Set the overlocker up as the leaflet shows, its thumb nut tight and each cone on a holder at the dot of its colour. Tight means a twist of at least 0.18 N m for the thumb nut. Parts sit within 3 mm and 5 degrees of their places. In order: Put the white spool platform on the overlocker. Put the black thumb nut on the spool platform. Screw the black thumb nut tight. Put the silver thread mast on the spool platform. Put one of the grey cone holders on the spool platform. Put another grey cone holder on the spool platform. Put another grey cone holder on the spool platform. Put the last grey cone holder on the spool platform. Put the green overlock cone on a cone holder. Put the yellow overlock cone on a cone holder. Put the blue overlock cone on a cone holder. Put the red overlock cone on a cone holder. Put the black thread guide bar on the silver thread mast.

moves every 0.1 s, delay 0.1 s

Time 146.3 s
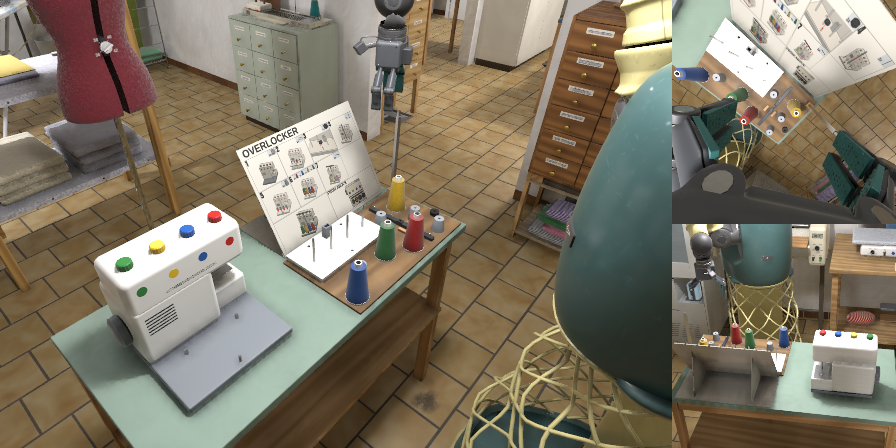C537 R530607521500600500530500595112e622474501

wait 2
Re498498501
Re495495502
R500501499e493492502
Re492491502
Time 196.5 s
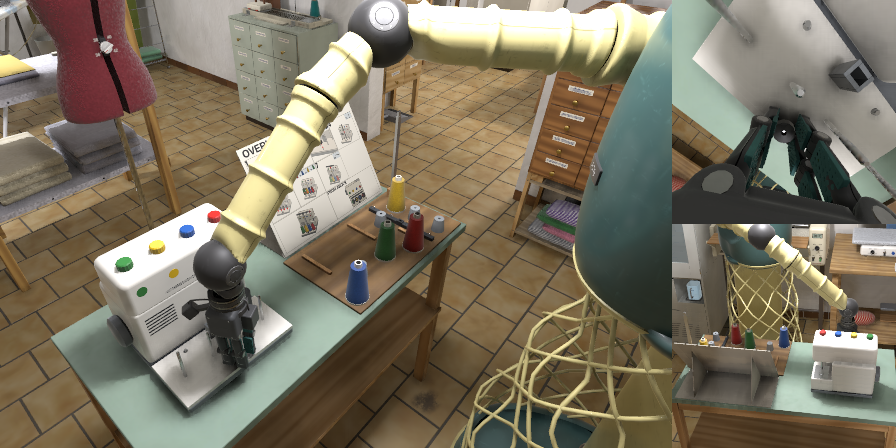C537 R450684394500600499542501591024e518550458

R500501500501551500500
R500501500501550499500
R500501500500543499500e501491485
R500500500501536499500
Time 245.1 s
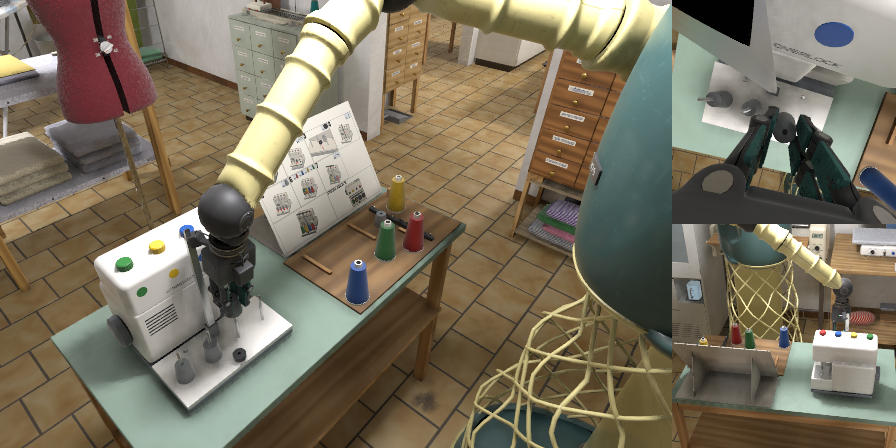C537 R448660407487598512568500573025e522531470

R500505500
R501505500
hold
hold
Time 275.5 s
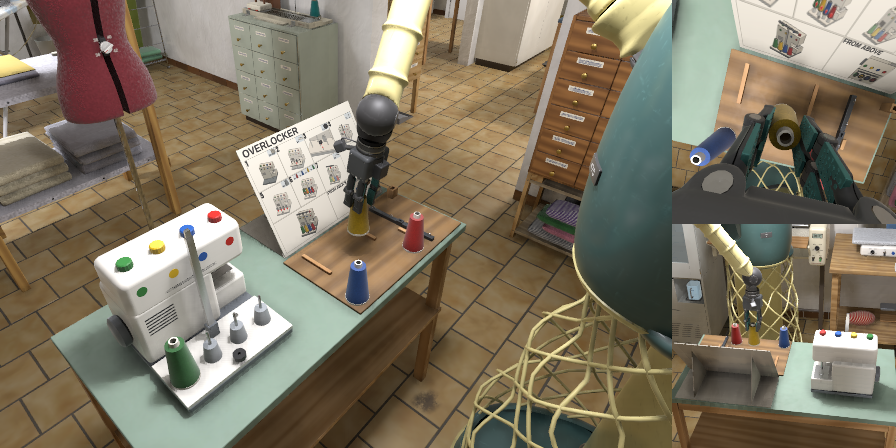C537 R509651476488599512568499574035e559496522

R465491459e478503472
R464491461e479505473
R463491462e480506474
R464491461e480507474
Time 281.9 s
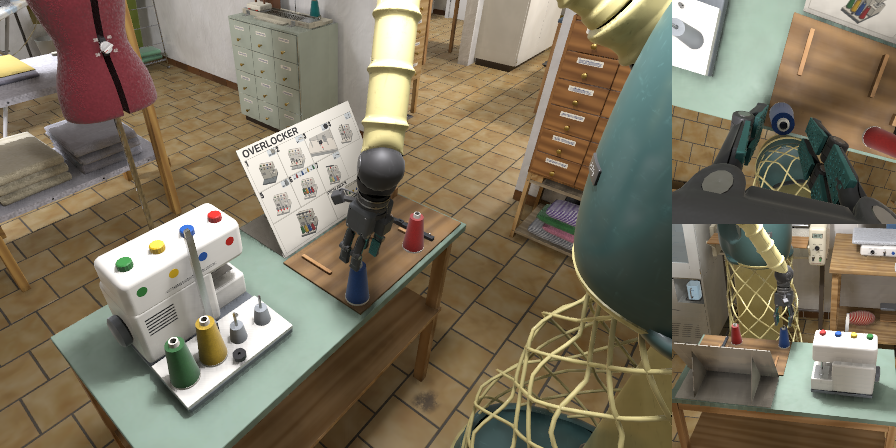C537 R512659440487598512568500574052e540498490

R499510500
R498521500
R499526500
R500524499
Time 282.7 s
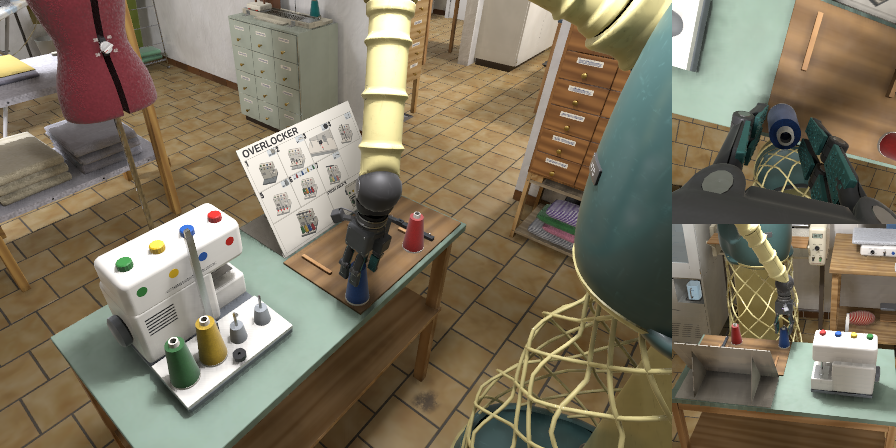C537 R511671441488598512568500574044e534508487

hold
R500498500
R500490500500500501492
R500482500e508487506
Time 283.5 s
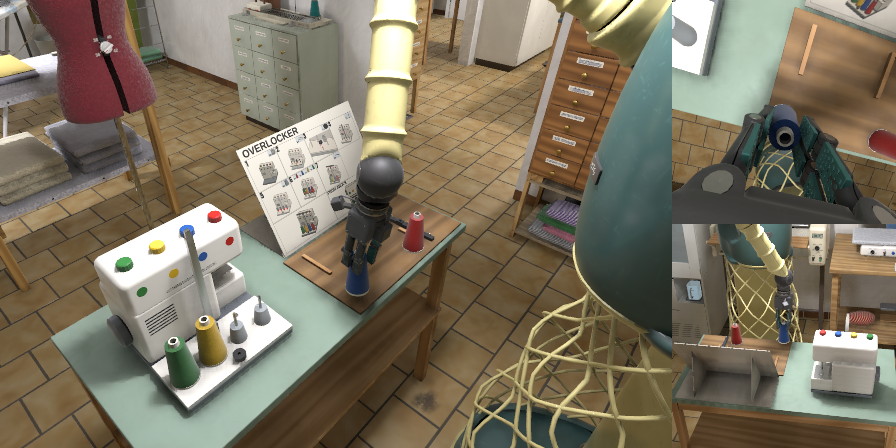C537 R511662441487598512568500574035e539500489

hold
hold
R493495493
R483490486
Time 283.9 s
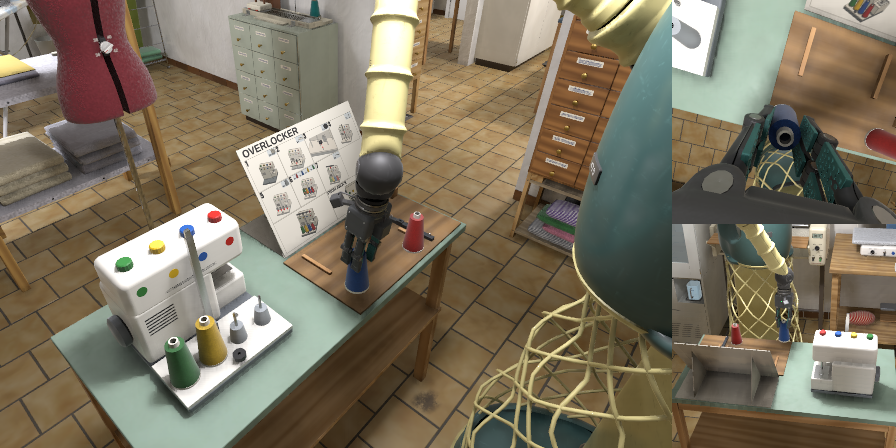C537 R511661440487598512568500574035e539499488

R472485478
R464482474e497501491
R461479473e497502493
R461480473e496503492
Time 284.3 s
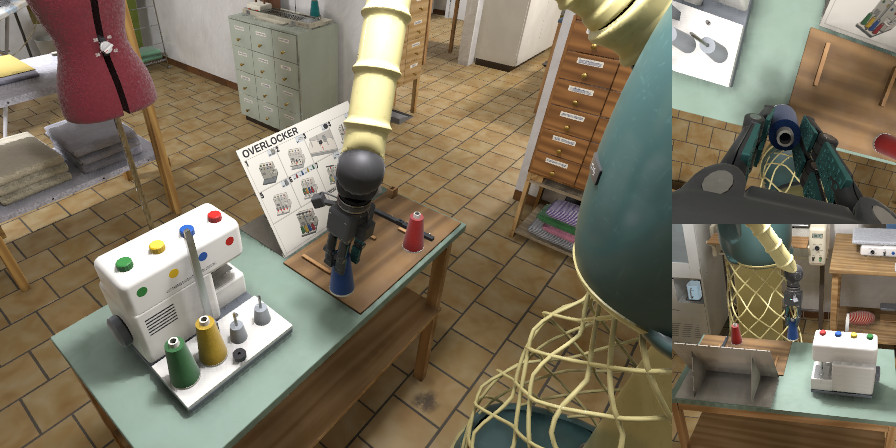C537 R498654431487598512568499574035e537499484

R461480473e495504490
R461480473e494506490
R460480474e494507490
R459481476e493509488
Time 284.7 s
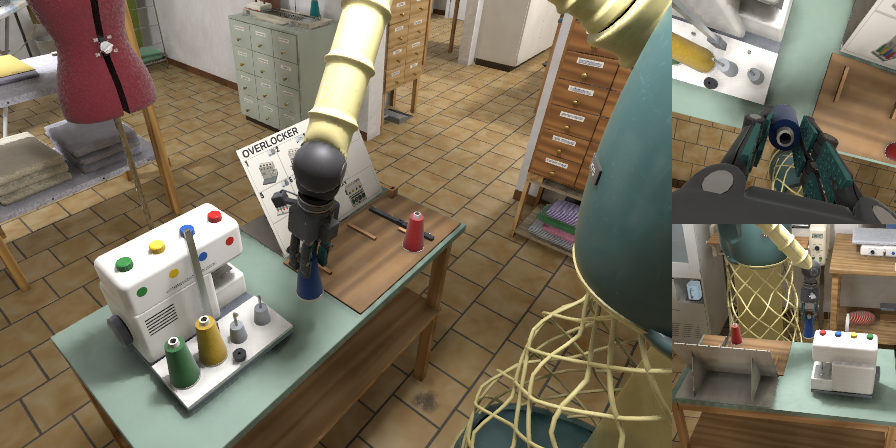C537 R481646419488598512568499574035e535502480

R457481478500500502500e492511489
R455481480
R454483484
R455490487
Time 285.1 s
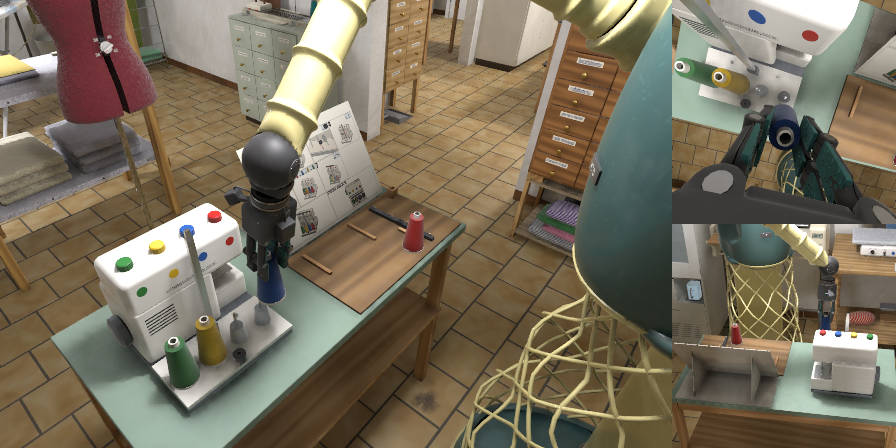C537 R462638410487598512568500574035e531508474

R465511493e487527489
R477533496e485535491
R489547499
R496549499
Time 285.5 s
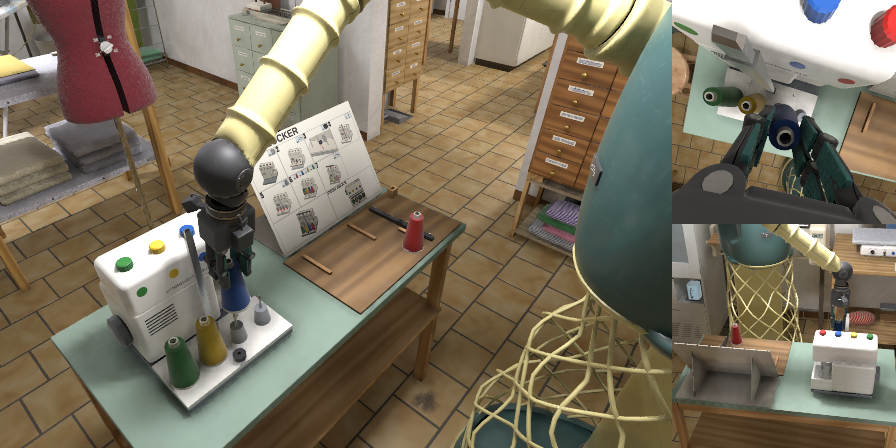C537 R448645408487598512568500574035e525521469

R501541499e492525493
R502529500
R501516501
R501505500
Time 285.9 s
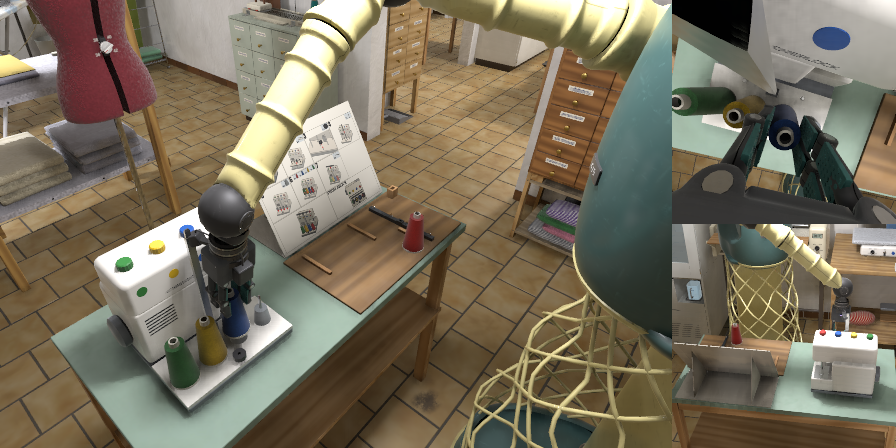C537 R448661407486598512568500574035e522529467

R501500499
hold
R500501500
R501504501
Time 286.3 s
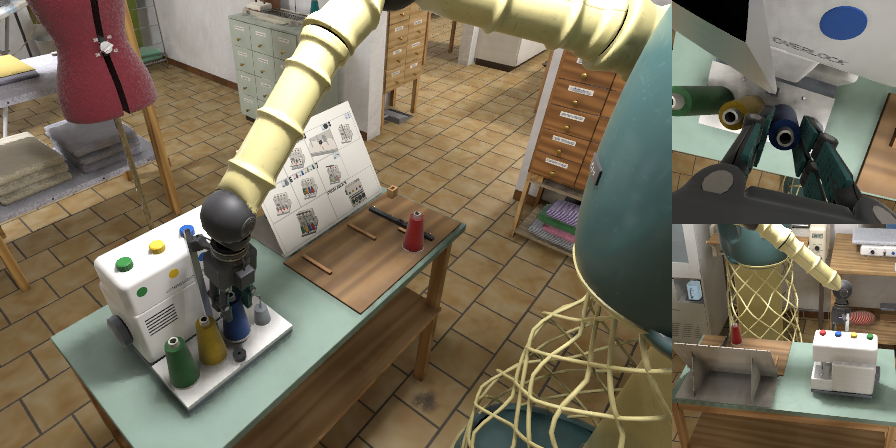C537 R448661407486598512568501574035e522529466

R502508500
R501510499
R500510499500500500517
R500506500
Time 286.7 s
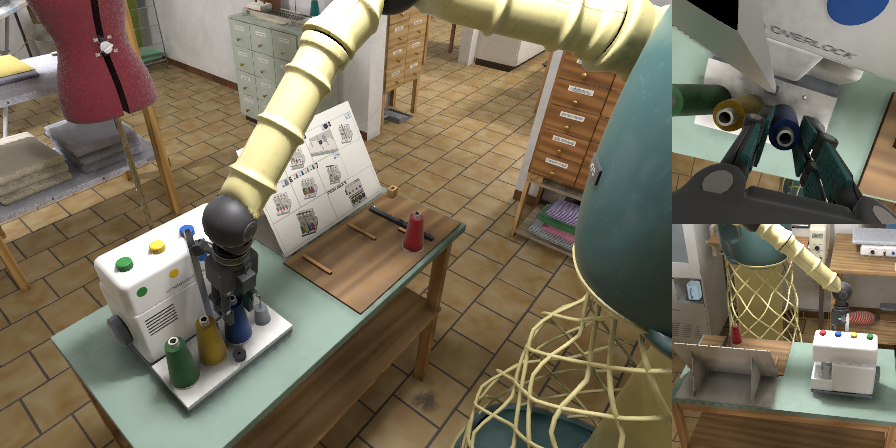C537 R448665407486598512568500574035e521532465

hold
hold
hold
hold
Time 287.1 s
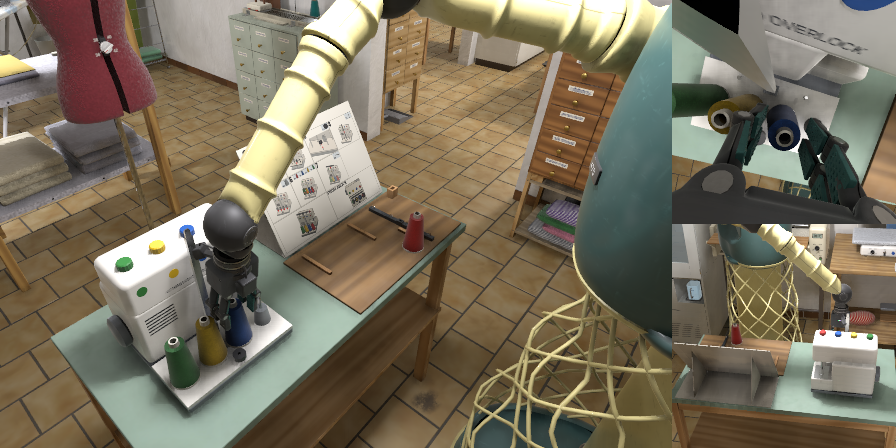C537 R448666407486598512568501574052e521532465

R502488501
R505476503e506482511
R513464509e510471518
R523463517
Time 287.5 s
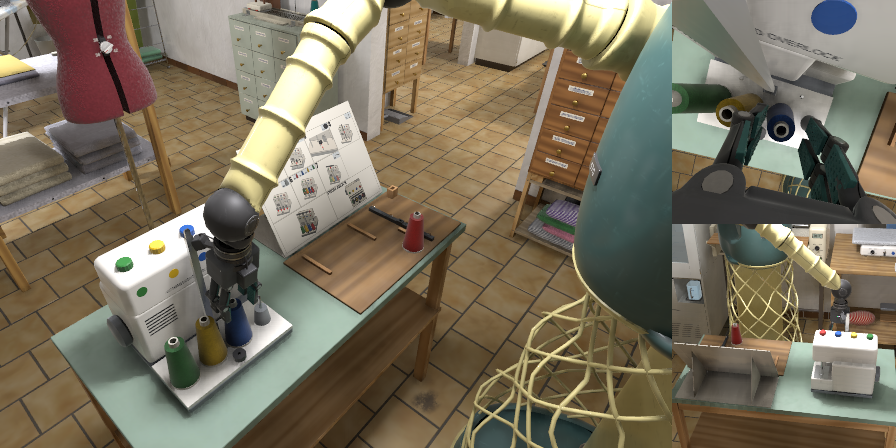C537 R451657409486598512568501574052e524525469

R532473525
R539488530e516470528
R542498534e515478529
R544502535
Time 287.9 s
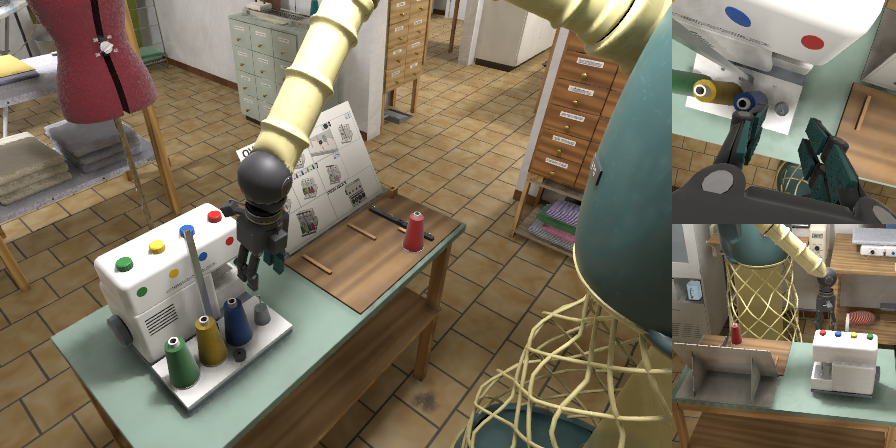C537 R466650421485598512568501574052e531510480

R545503535
R546502534e517480524
R544502534500500498500
R543503534
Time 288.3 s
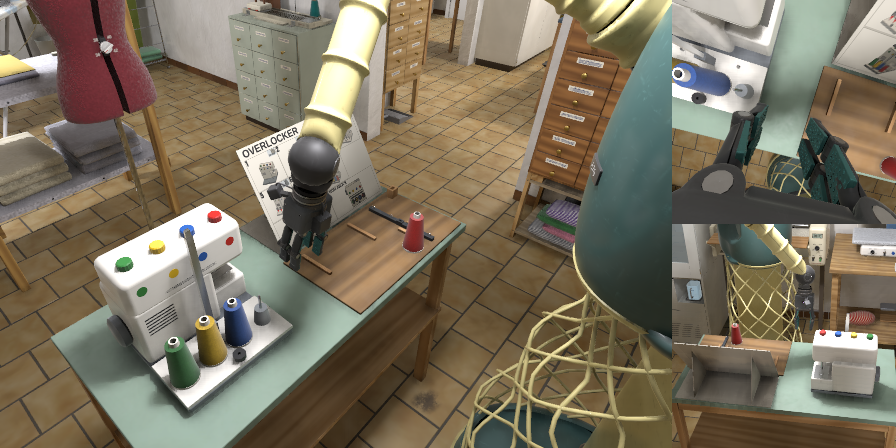C537 R486651436486598512567501574052e539501490

R543502534e517483520
R545502534e517486521
R545502534e518487522
R544503534e518489522
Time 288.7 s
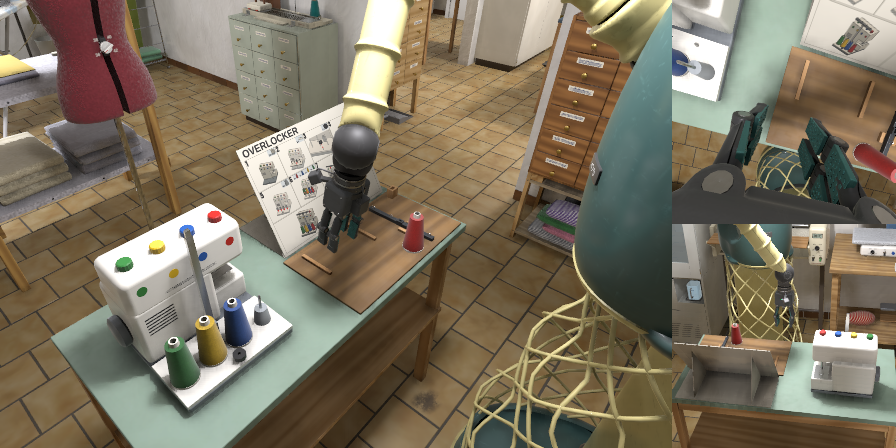C537 R505652450486598511567501574052e546494499

R542504533e517492524
R542504532e517495526
R543503532
R544503532
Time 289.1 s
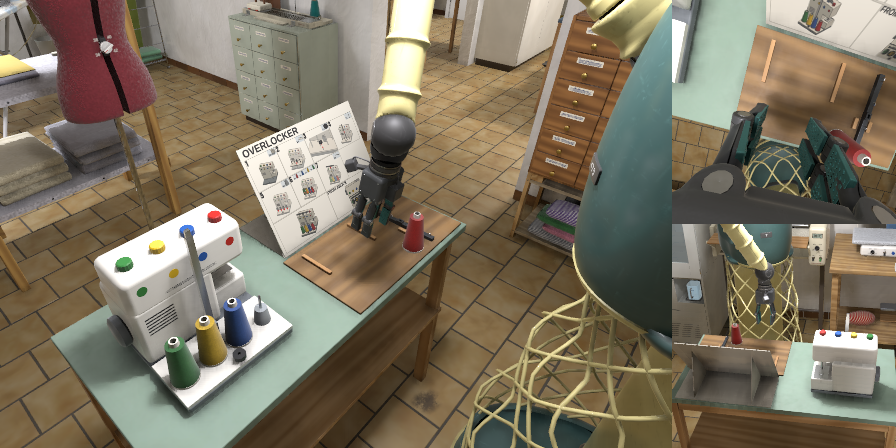C537 R523653464486598511567501574052e555491511

R545503533
R544503534
R544503535
R541505533
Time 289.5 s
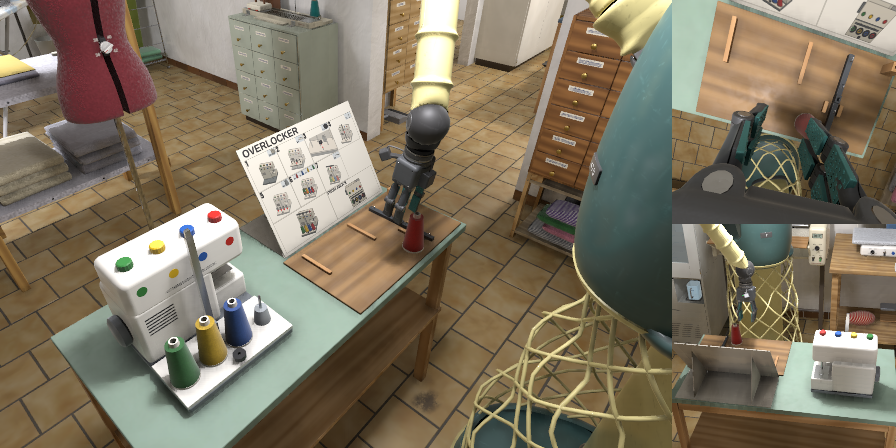C537 R542655479486598511567501574052e567493528

R530511524
R517516514
R507512506
hold
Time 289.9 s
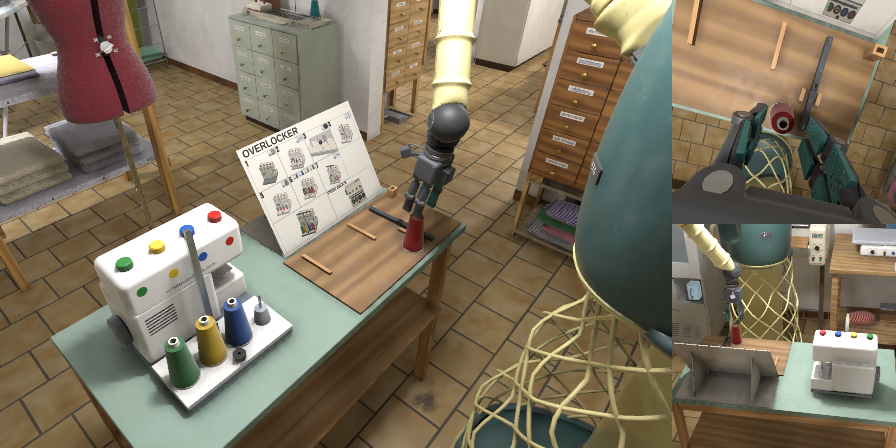C537 R551660487487598511567501574052e573499539

hold
hold
hold
hold
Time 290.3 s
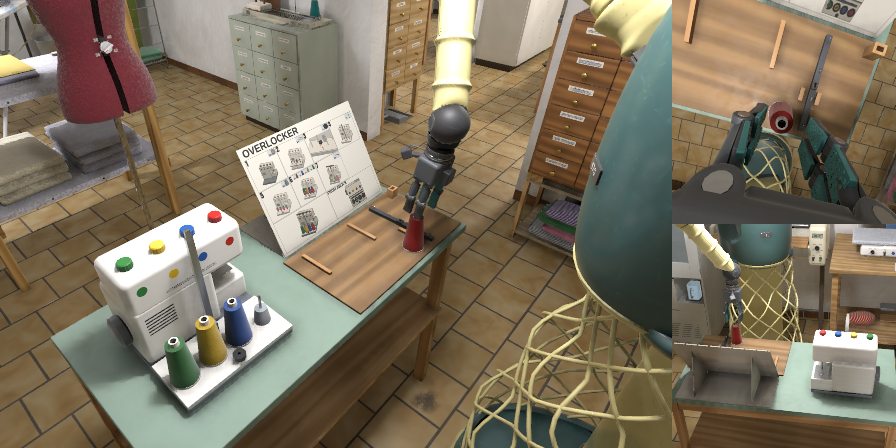C537 R551660486487598512568500574052e573499539

R499500499
R499500499
hold
hold
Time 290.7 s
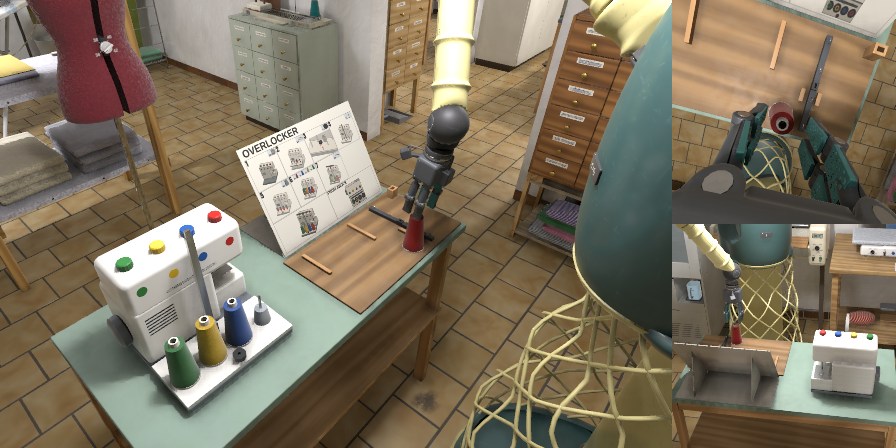C537 R551660486487598512568500574052e572499538

R499510499
R498520499e488520503
R498524500
R499521501
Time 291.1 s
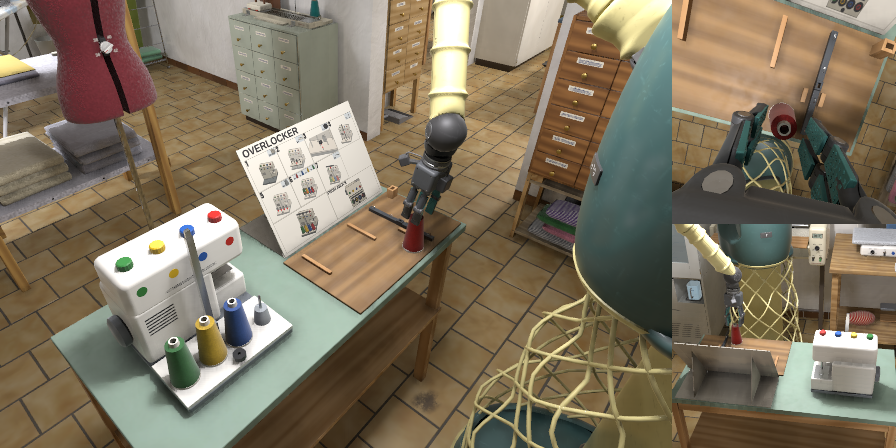C537 R550667486487598512567500574052e569506539

R500515500
R500509499500500500477
hold
R499499499
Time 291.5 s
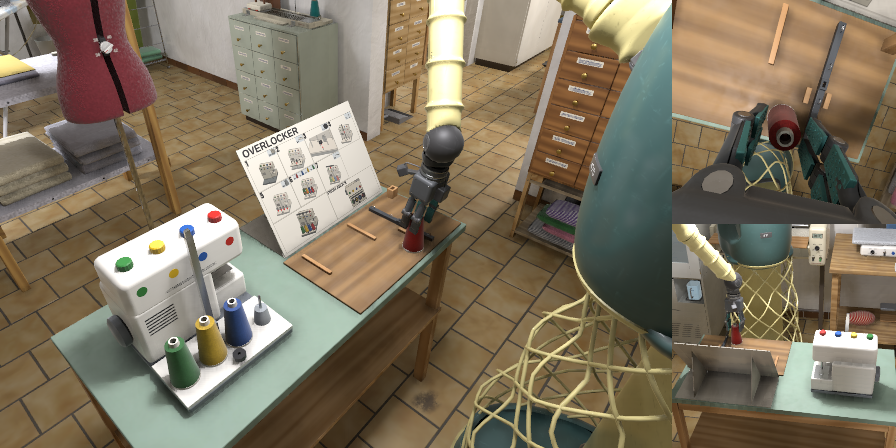C537 R550671486487598512568500574036e567512541

hold
R501497500
R500491499
R499482499500500500490
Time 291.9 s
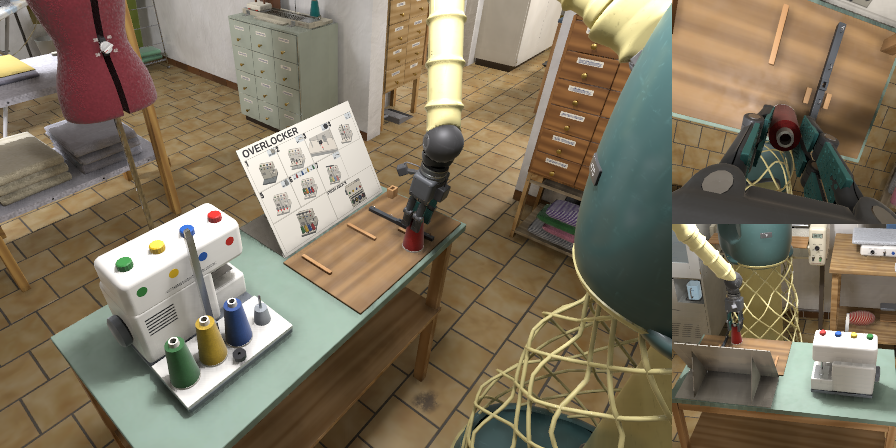C537 R550670486487598512568500574036e568510541

R500477499e508473491
R500477500e508473490
R500486500e505483494
R500495500
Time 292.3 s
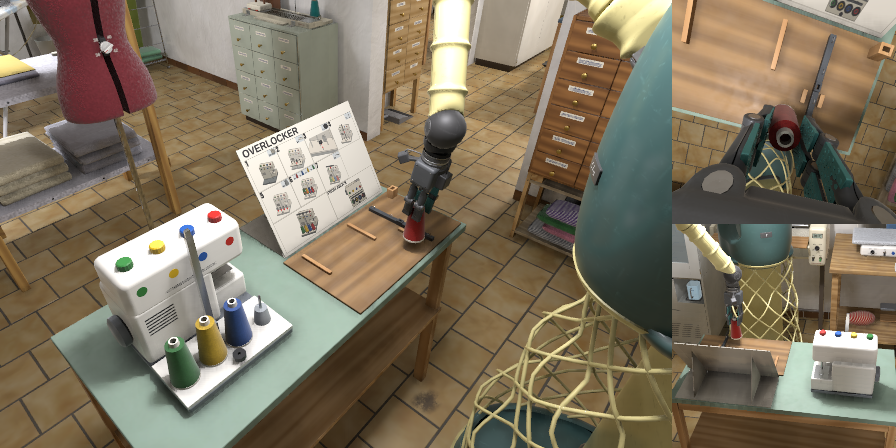C537 R550661486487598512568500574036e571500538

hold
hold
hold
hold
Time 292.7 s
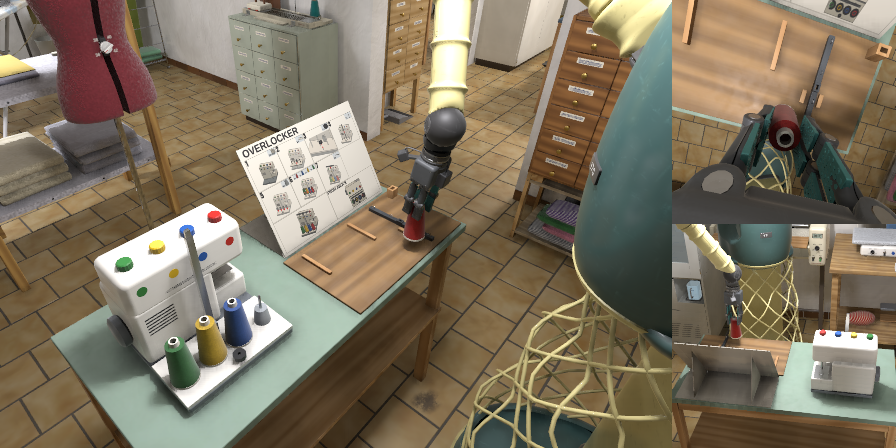C537 R550661486487598512568500574036e571500537

hold
hold
hold
R501499499
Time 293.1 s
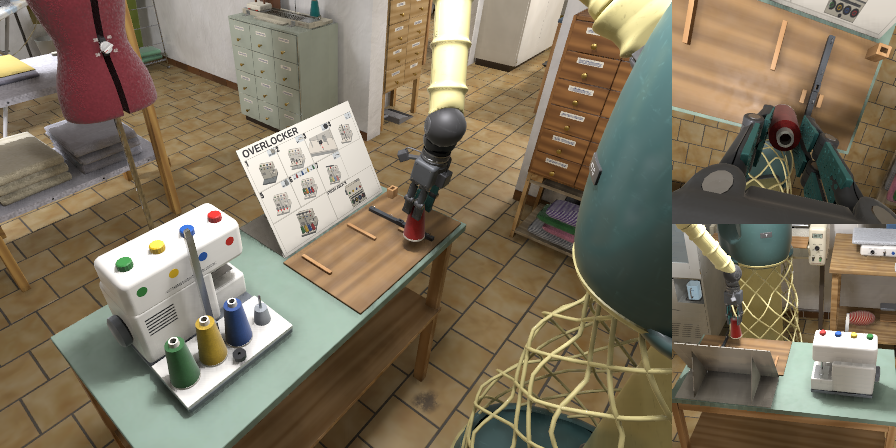C537 R550661486487598512568500574036e571500537

hold
hold
hold
R495491496
R488483489
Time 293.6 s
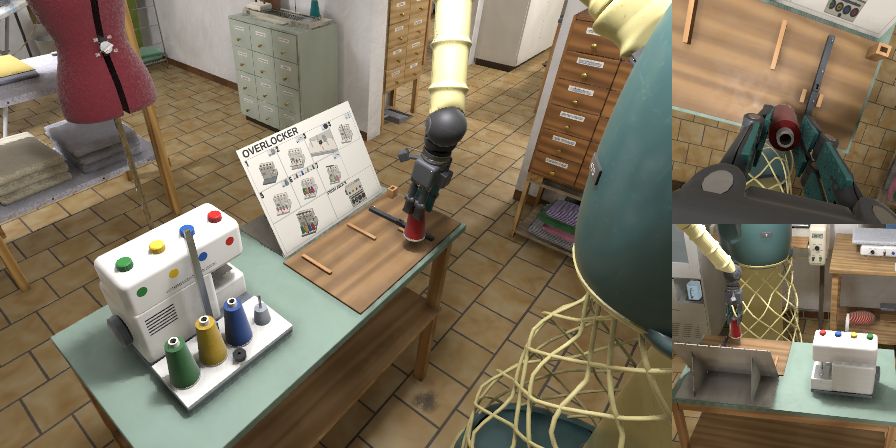C537 R550661486487599512568500574036e571498537

R477482477
R467486468e475482458
R461488463
R459488463
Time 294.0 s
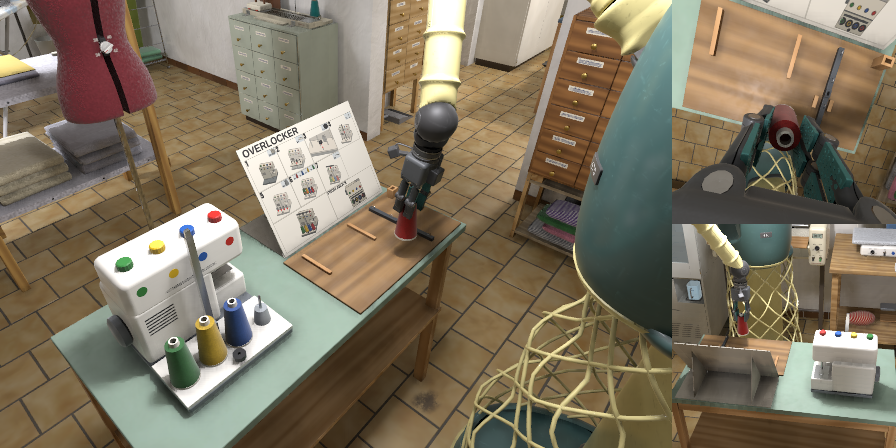C537 R539654476487598512568500574036e562490520

R461487464
R462487464
R460487464
R460488465e486499473
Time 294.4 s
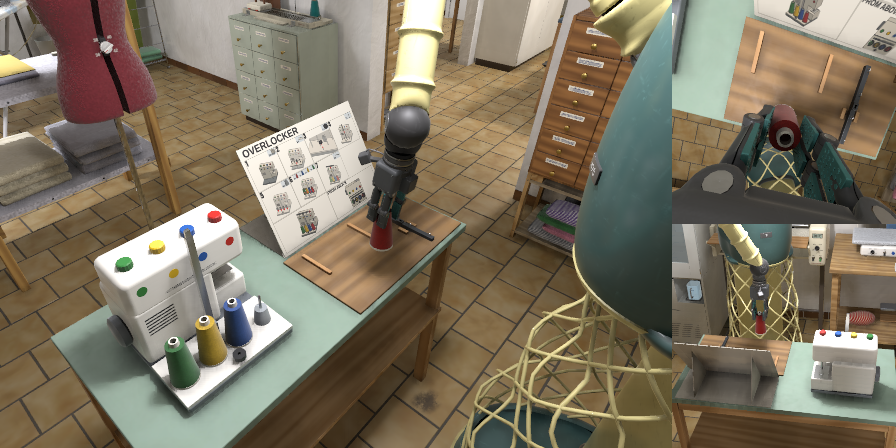C537 R522649460488598512568500574036e554486503

R461489465e487503479
R460489465e487506480
R460488465e487507481
R458487466e487509484
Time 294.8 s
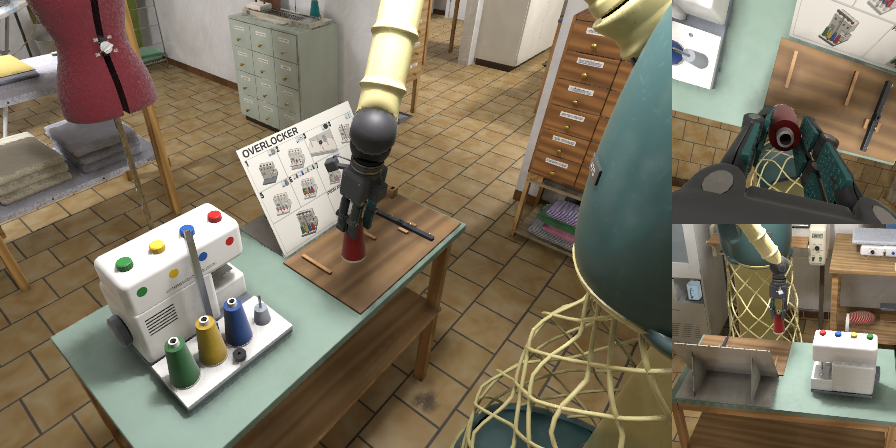C537 R504644445488599512568499574036e548488494

R457488469e486511485
R457489472e487512488
R455488472e486514485
R454487471e485516484
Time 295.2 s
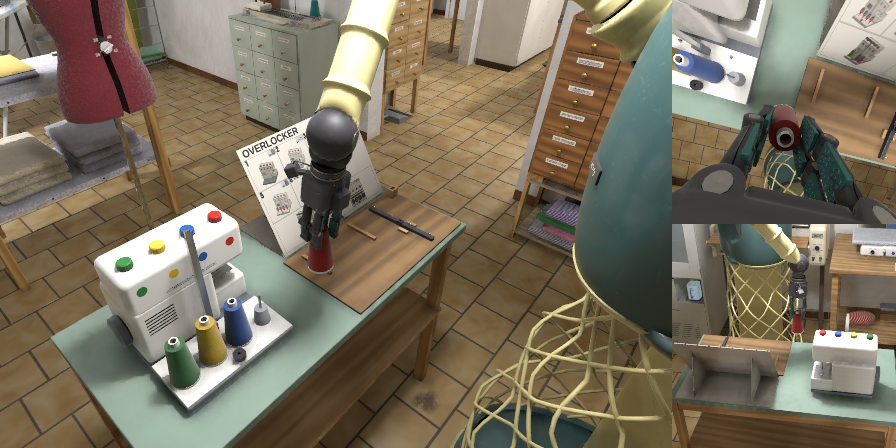C537 R485639432488599512568499574036e542494488

R452489474e485517484
R453495479e484520484
R460513484e481528483
R469533488e479534482
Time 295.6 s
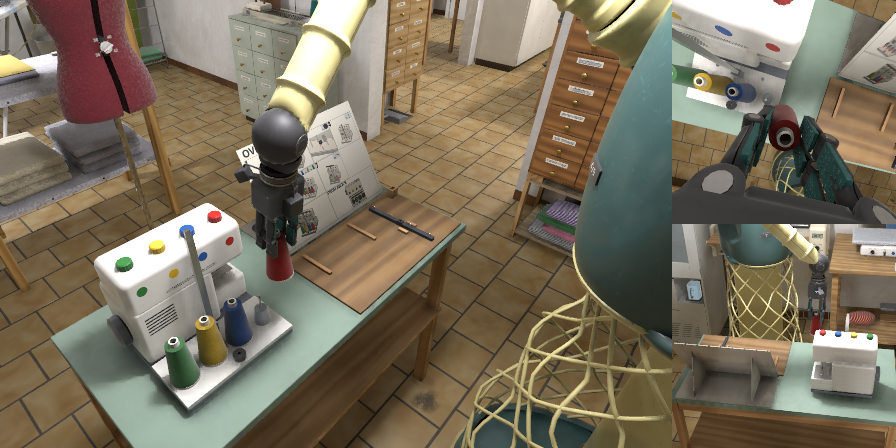C537 R465636421488599512568499574036e534504481

R482547493e480536483
R494550497e484532487
R501543499e488526490
R502531501e492519494
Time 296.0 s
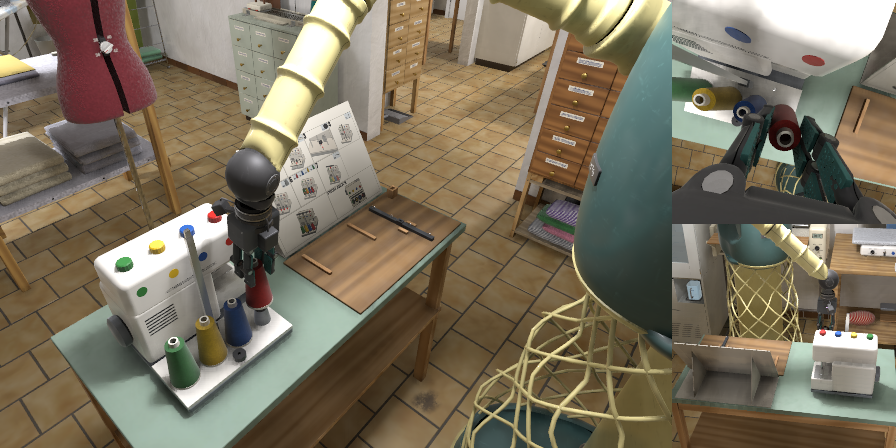C537 R459655419488599512568499574036e527518475

R501516501e496510497
Re499503499
R501500500
hold
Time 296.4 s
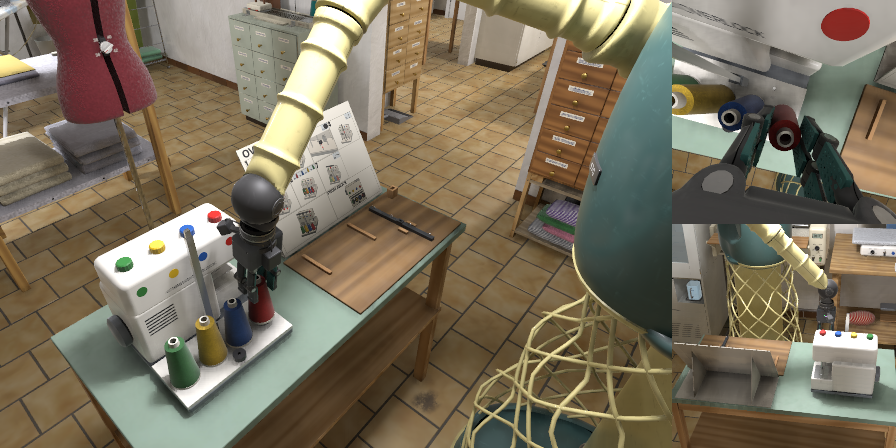C537 R459661419487598512568500574036e526521474

hold
hold
R500504500
R500509500
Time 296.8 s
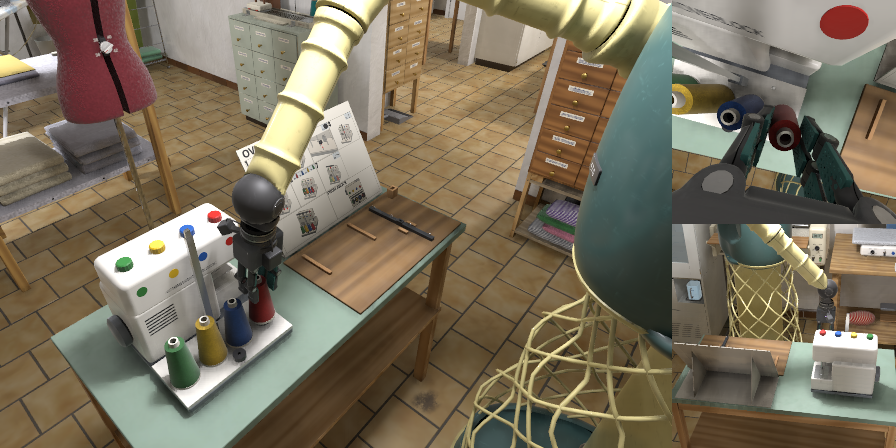C537 R459662419487598512568500574036e526521474

R500511500501501501500
R500511500501501501515
R500507500
hold
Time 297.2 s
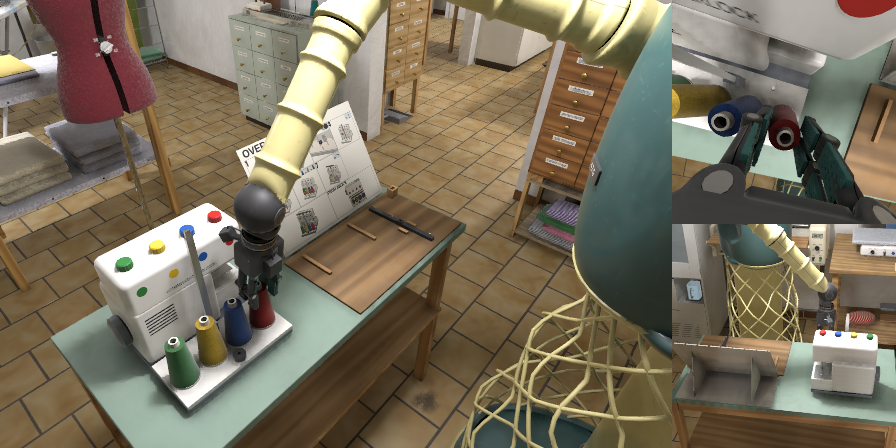C537 R459666419487598513568500573051e525523472

hold
hold
hold
R500488500e503494506
R501474501e506485510
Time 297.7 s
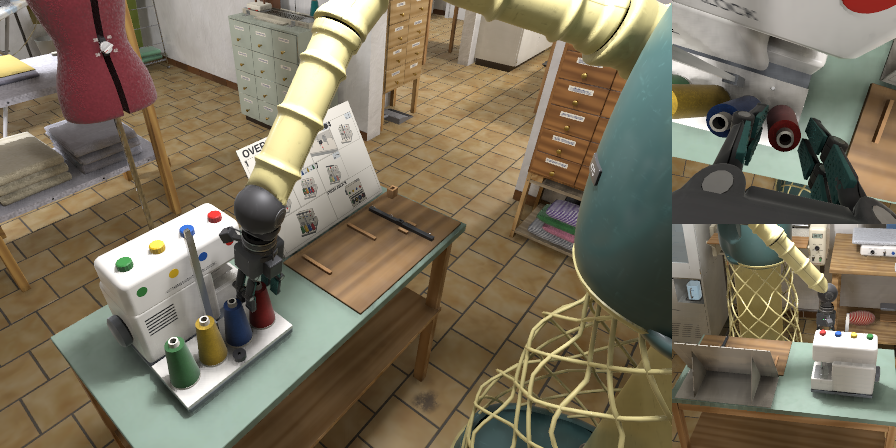C537 R459666419487598513568500573051e525522473

R501459501e510475511
R501450501e514468511
R502446501e516466512
R504450504500500499473e517469514
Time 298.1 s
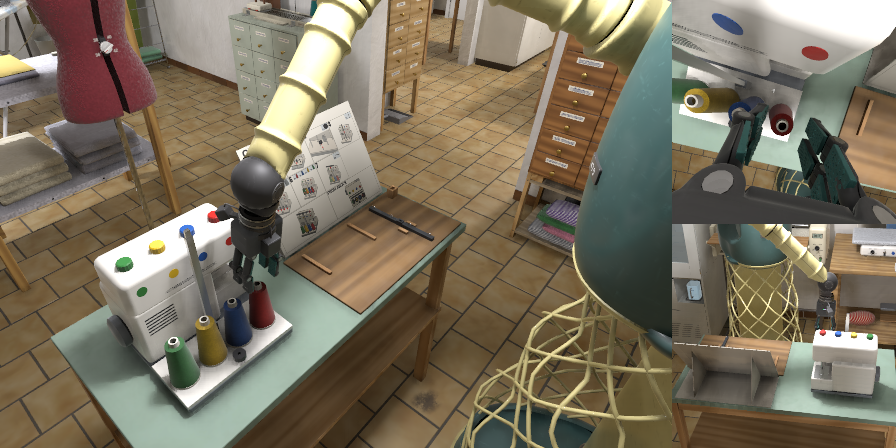C537 R459648419486598513568500573051e531510478

R514468517499500498500e517475521
R525490530e516484530
R532507537498500498500
R534516539
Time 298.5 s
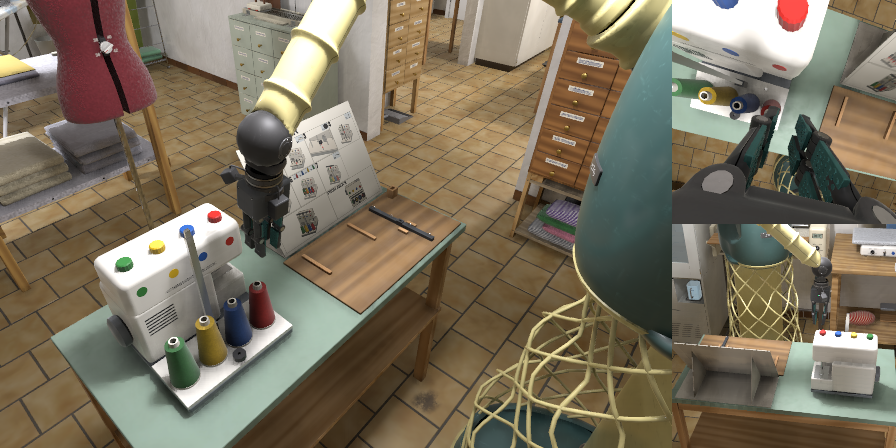C537 R467637428487599511568500573024e538501489

R534519539499500498500e513497530
R534519539499500498500e513500532
R534520540499500497500e514500532
R534519540499500498500e514501530
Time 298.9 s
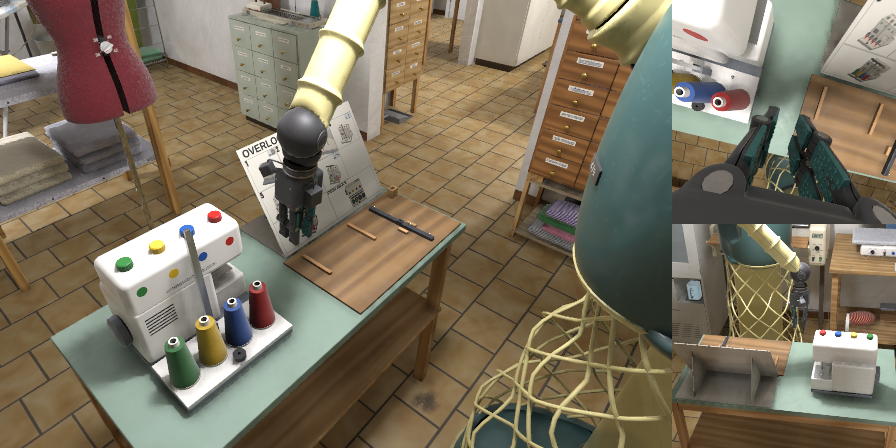C537 R481645445490599509568500573024e544500502

R533519539499500498500
R532519538499500498500
R533519539499500498500e515505530
R533518539498500498500e517506533
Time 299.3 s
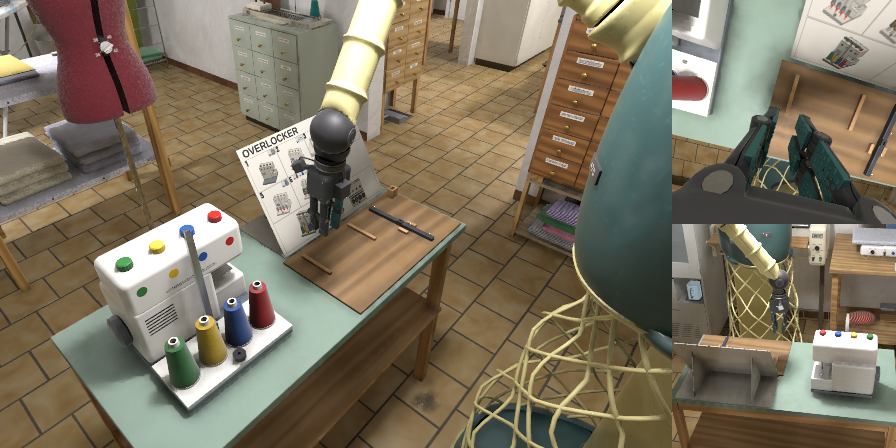C537 R496654462492599507568500574024e550501514

R534518539498500498500e518506531
R534517538499500498500e518505528
R533517536499500498500e518507527
R533518537499500498500e518508527
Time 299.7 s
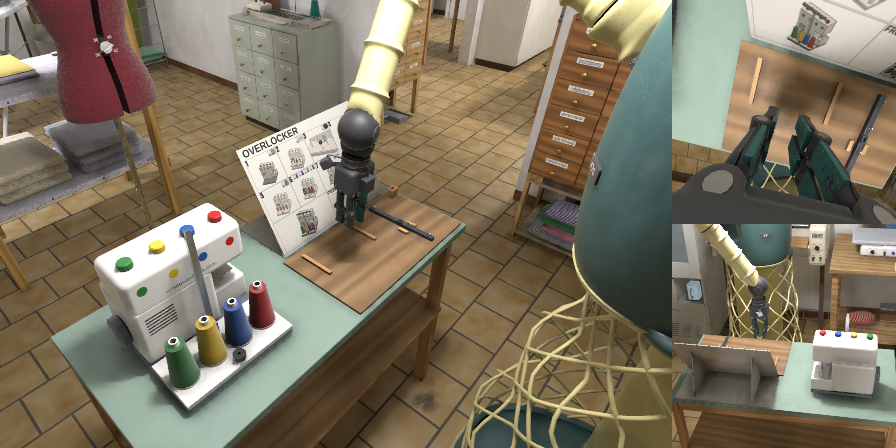C537 R511661479494600504568501574024e558504527

R535519538499500498500e519509528
R535519538499500498500e520509528
R535519537499499498500e522510528
R535518537499500498500
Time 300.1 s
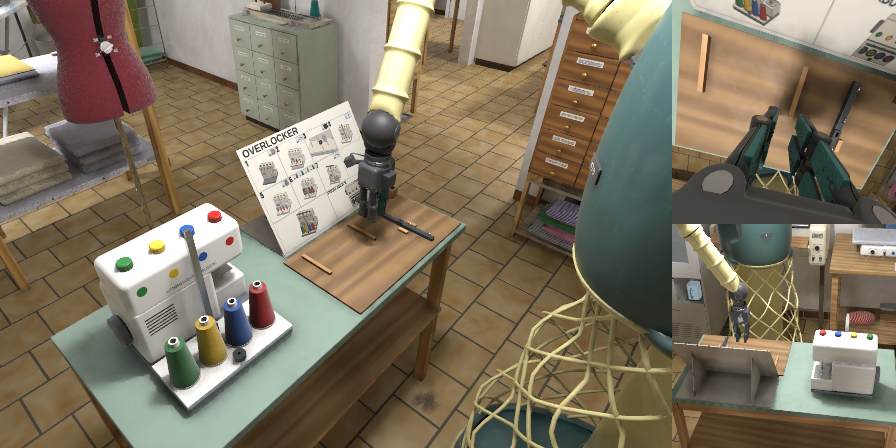C537 R526670495497600502567501574024e567508540

R535518538499500498500
R532518537
R522520526499500499500e514514518
R511520514e504517511
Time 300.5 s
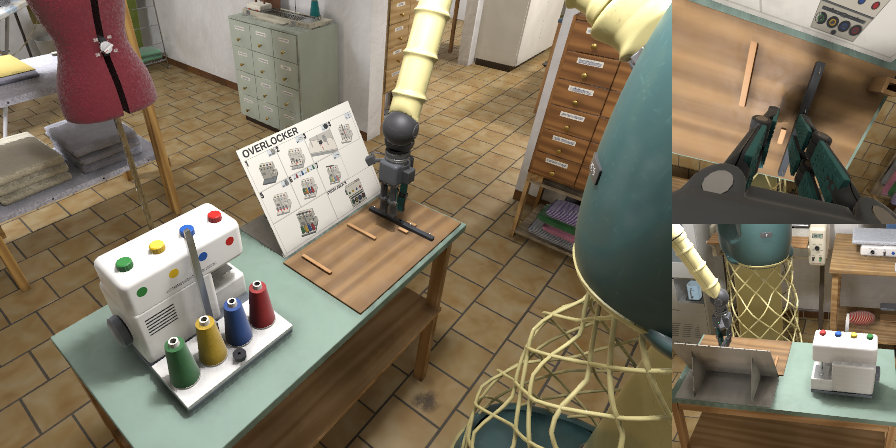C537 R540678511499600500567501574024e576513550

R504512505e498511503
R500503501e498503500
R500499499e499501499
Re500501500
